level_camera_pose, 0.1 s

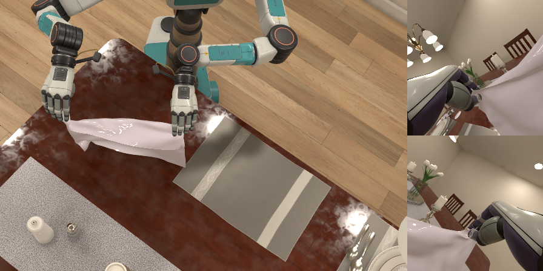R -243 1201 572, -3 80 -60, -4 -60 -80, 0, tips 15 42 124, 21 53 120, 4 50 124, -13 47 120, -28 50 106. L 72 1273 581, 0 83 -55, 0 55 83, 0, tips 16 -44 122, 20 -61 122, 4 -53 124, -12 -51 120, -28 -53 107. Camera 1557, 11 91 40, 99 -12 0
R439800393497580440496440420000t500500500i500500500m500500500r500500500l500500500 L518818395500583445500555583000t500500500i500500500m500500500r500500500l500500500

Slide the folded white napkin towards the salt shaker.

R438794388498575434498434425000t501515494i500495498m501494497 L518813388500578438500562578000t500489495i501503499m500506498
